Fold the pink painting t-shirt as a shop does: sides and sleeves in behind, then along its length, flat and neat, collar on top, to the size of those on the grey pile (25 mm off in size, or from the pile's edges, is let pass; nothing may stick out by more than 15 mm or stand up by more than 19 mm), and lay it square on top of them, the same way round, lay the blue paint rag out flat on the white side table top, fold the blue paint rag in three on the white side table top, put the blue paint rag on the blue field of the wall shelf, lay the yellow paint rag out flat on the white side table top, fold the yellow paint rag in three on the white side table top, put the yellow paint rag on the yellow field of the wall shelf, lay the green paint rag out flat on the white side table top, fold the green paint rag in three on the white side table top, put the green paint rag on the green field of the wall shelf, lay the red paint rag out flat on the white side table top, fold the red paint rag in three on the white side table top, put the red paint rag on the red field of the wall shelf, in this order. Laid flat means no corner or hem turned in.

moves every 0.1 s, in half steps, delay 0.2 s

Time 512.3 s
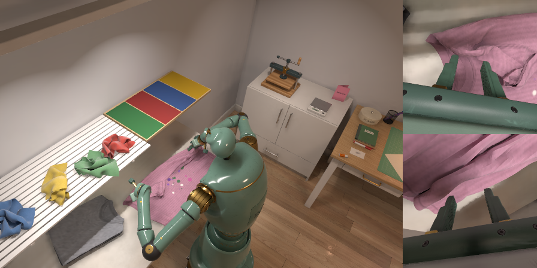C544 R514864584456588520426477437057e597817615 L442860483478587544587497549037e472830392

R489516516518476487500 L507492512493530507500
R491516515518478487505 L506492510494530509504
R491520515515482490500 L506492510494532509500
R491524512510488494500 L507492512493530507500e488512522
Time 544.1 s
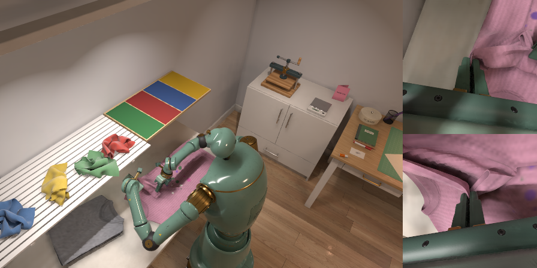C544 R466871499463589473549544575003e531829570 L435847500495572569580545459003e469846409

R486476504504490507500 L477510505497500499500
R482468504506486510500 L471514506496500498500
R479464504506484510500 L469518507496500498500
R477466505506484510500 L468520506
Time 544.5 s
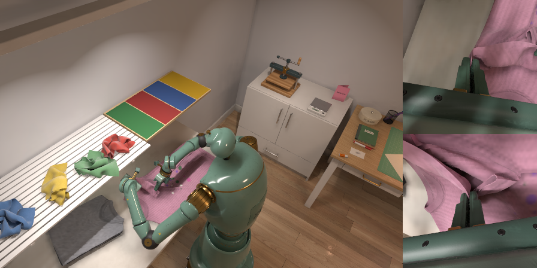C544 R463866499461588472541543580003e530826570 L430850501496573568580543458003e468846412

R476468508507486512500 L468522506496500498500e493506526
R478474509507486512500 L473524505492500495500
R476476510507486512500 L475524506492502495500
R473478510507486512500 L475526506492502495500
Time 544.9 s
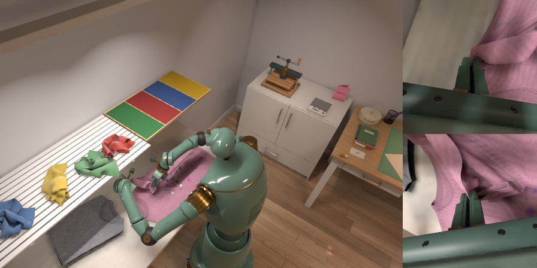C544 R458861501458586472530542586003e529823569 L424854502498575566581540457003e466847416

R473478510509486511500 L475528506492502495500
R474482511509486511500 L475530506492500495500
R472484512510486513500 L477532505492500495500
R472486512510486513500 L482532504493500497500
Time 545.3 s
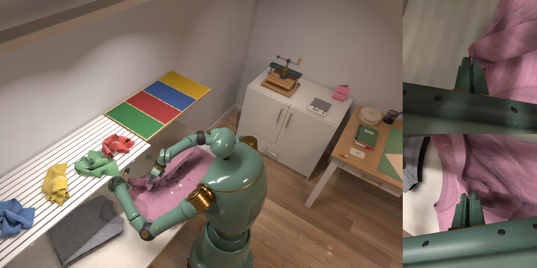C544 R451856503453584473515538591003e528820568 L417862504503579561582533453003e463846423

R474488511513486513500 L485534502492500498500
R476490510513486513500 L487534501492502498500
R481494507509490511500 L488526503494502499500
R487496506507494507500 L491518501494500499500
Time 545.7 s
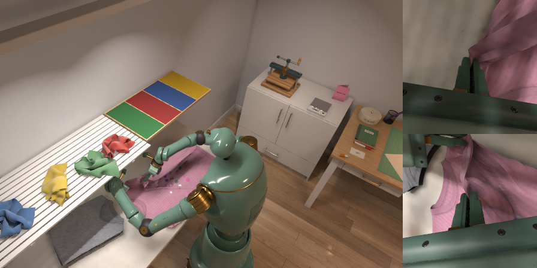C544 R446854506449582475503531595003e527819568 L414868505505582556582529450003e462846427

R495496503505496504500
L499500498
hold
hold
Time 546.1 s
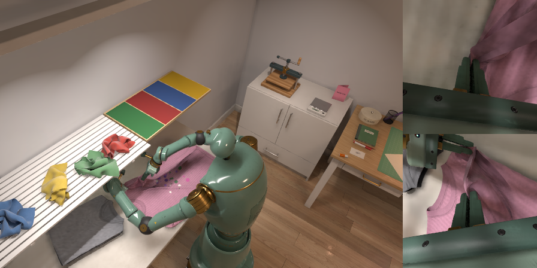C544 R443853507446581476498527596003e527819567 L412872505507584554582526449003e461846430

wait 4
L500500500500500500521
L500498500
hold
hold
L502496499
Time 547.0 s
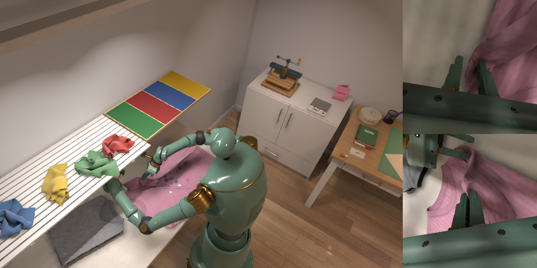C544 R443853507446581476498527596003e527819567 L412872505507584554582526449024e461846430

L501490494
L499482487500500500503
L499470475e497490483
L500460462497500499500
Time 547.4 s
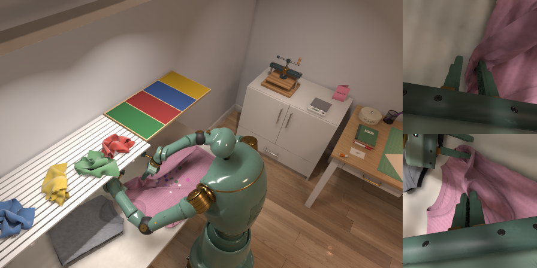C544 R443853507446581476498527596003e527819567 L412871504507584554582526449024e461845429

L501462452493502500500
L501466445490502499504
L502472442487500498500
L502474440486500500500
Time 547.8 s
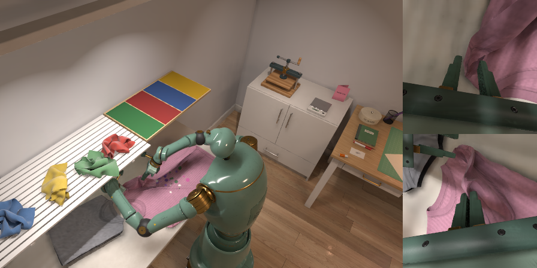C544 R443853507446581476498527596003e527819567 L412864497507585552582525448027e460841424

L503478451487502498500
L502484466492502498500
L501492483494500499500
L501496494497500499504
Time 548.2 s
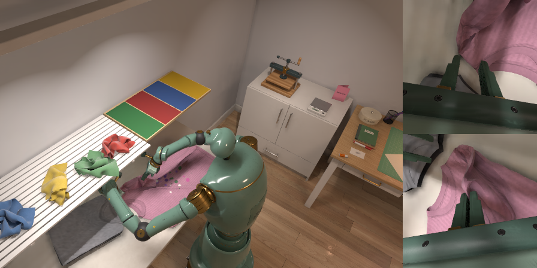C544 R443853507446581476498527596003e527819567 L412858485507590544582520446031e459835416

L500498500500500500500
hold
hold
hold
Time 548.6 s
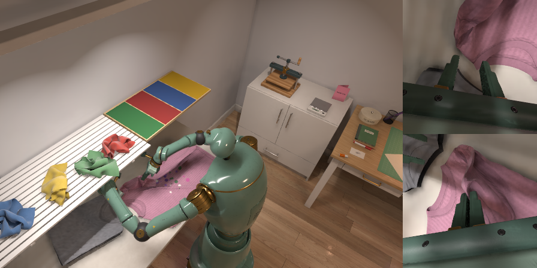C544 R443853507446581476498527596003e527819567 L412857482508591542582518445035e459833415

R505500492
R508502486500498500500 L503498501500500500503
R511506476499496498500
R516510469498496497500 L502498499500500500494
R517512466
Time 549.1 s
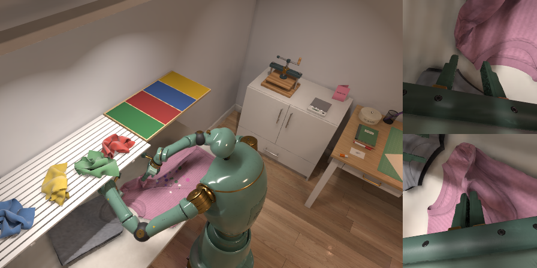C544 R444853505447581476497527596003e527819567 L412857483508591542582518445038e459833415

R518514468499496498500
R518516472498496497500
R519518474498496497500
R519520474498496497500
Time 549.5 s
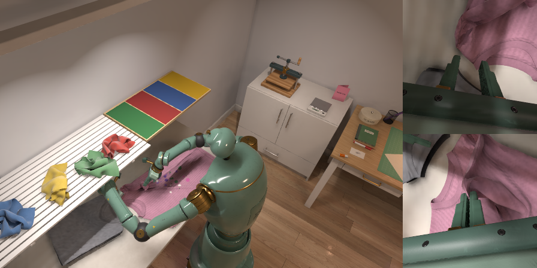C544 R448857497450582473495529596003e526821563 L412857482508591542582518445032e459833415

R517522475498496497500
R517526478497496495500
R515526479497496495500
R511520484
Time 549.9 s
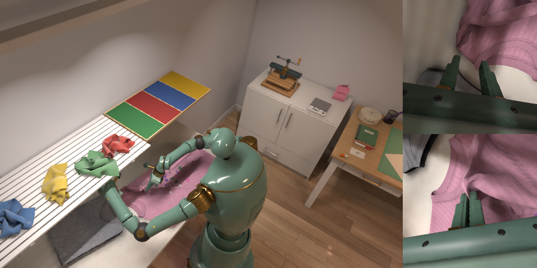C544 R452862492453583470493531595003e526825561 L412857482508591542582518445032e459833415

R510512489501498497500
R506506494
hold
hold
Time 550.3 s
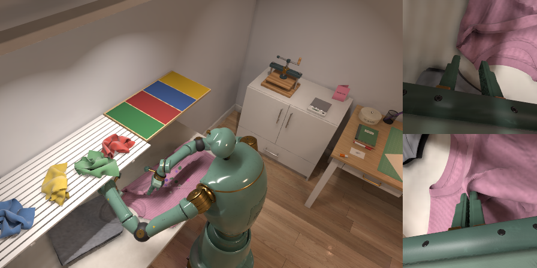C544 R454866489455584469493531595003e526826560 L412857482508591542582518445032e459833415

hold
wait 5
R506498494498500501500
R510496486495498503500
R517496478492498503500
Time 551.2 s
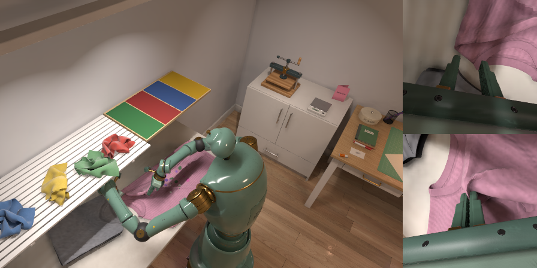C544 R454866489455584469493531595003e527826560 L412857482508591542582518445032e459833415

R521500473491498501500
R523504472489498502500
R523506476489498502500
R519506481491498501500
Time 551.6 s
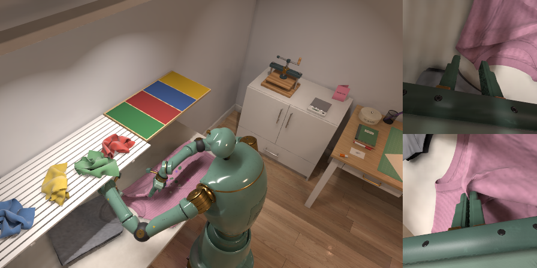C544 R457865485455582464491536593003e527828560 L412857482508591542582518445032e459833415

R515504486494498501500
R509502492
hold
hold
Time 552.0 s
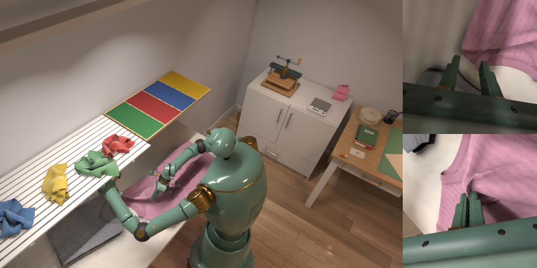C544 R461867481454579459490542590003e529832561 L412857482508591542582518445032e459833415

hold
hold
R500512500501500497500
R499526503
R499530503502498496500
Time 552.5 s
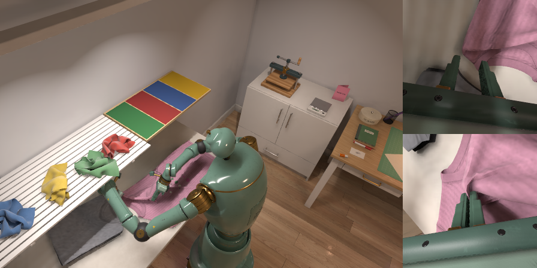C544 R461868481455579459490542590003e529833561 L412857482508591542582518445032e459833415

R499528506502500496515
hold
R501500502502500499508
R507486503
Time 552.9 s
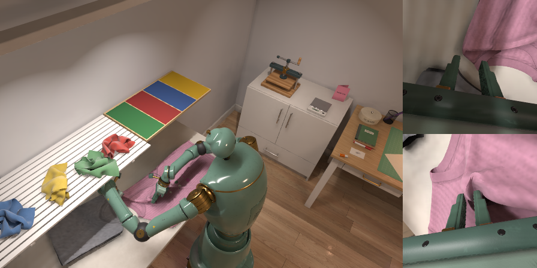C544 R461874481456580460491541591018e530835560 L412857482508591542582518445032e459833415

R511474510500500500505
R515458517
R521444522501498502506
R536438534508492502500
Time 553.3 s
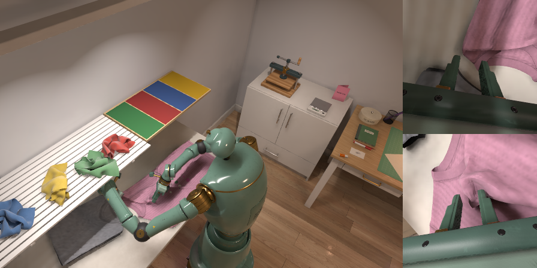C544 R463868484457581460491540591027e530832563 L412857482508591542582518445032e459833415

R546440547514488503500
R530464533511490503500
R512488511
hold
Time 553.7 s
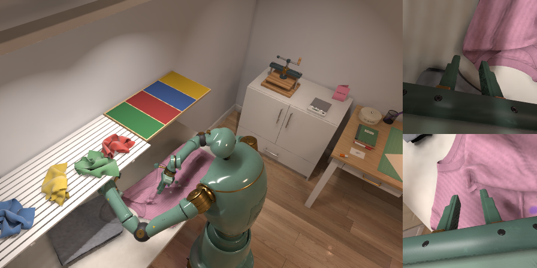C544 R470857491457582463484534593033e531825572 L412857483508591542582518445032e459833415

hold
R510500513504496500500 L509500499498500501504
R521500527509490499504 L518502498499502503500
R533502545512482500500 L527504497499504503500
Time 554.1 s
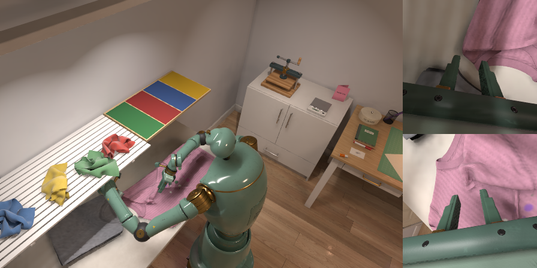C544 R471857492458583463483532593033e531824573 L413857482508591541582518445036e459833414

R543502558516476499500 L536506494497504502500
R549500564519474500500 L540506496497504502500e515508479
R551500563519474500500 L542506495498506501500
R551502563519474500500 L541508493498506501500
